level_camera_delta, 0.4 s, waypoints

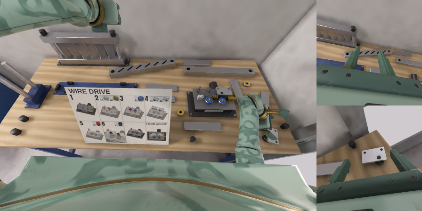R 540 577 214, 77 57 -27, -32 -1 -95, 101. L -162 230 468, 3 57 82, 100 0 -3, 46. Base. Camera 660, 0 87 50, 100 0 0

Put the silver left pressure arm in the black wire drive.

R520526481500503500500 L500500500 B500500500
